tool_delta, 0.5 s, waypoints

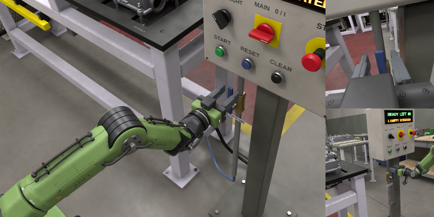R 118 758 748, 70 0 71, 71 -1 -70, 43. Camera 1605, -8 73 68, 99 11 0

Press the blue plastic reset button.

R560526440500500501460
